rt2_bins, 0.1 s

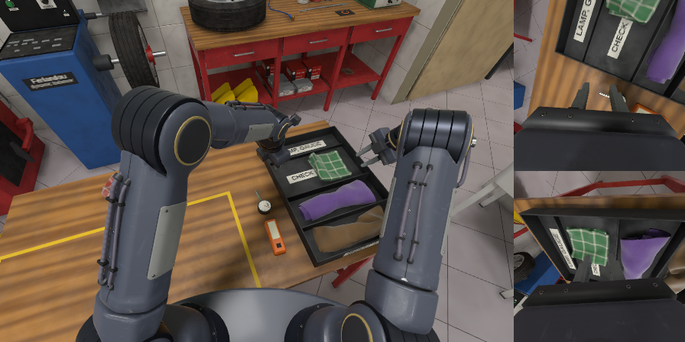R 598 -372 117, 20 40 -89, -89 -31 -34, 30. L 548 -52 167, 29 -9 -95, -79 -58 -19, 37. Base. Head 0 52. Camera 49 -2 756, 61 0 -79, 0 -100 0

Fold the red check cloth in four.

0 128 128 128 128 128 128 184 128 146 127 128 129 134 169 128 128 128 128 128
